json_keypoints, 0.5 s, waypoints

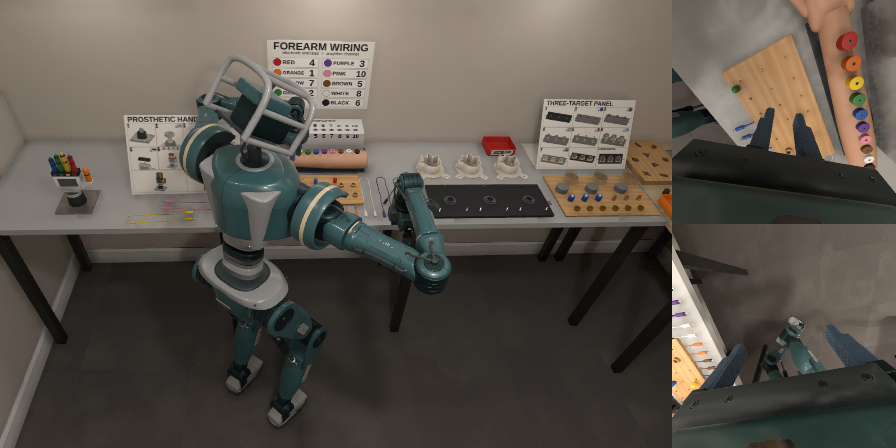R 290 -343 1023, 0 0 -100, -71 -70 0, 110. L 456 209 963, 0 0 -100, 100 6 0, 27. Base. Camera -728 -755 2120, 60 38 -71, 59 -81 6
{"right": {"points": [289.9, -343.1, 1142.6, 336.2, -297.7, 1022.5, 243.6, -389.0, 1022.7]}, "left": {"points": [456.8, 208.9, 1083.1, 479.9, 210.6, 963.0, 432.7, 208.0, 963.2]}, "base": [0.0, 0.0, 0.000]}

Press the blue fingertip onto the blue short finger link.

{"right": {"points": [290.2, -343.2, 1142.5, 336.5, -297.8, 1022.5, 243.9, -389.0, 1022.6]}, "left": {"points": [517.2, 151.1, 1001.7, 546.1, 152.9, 881.8, 488.9, 149.6, 881.7]}, "base": [-0.2, 0.1, 0.000]}
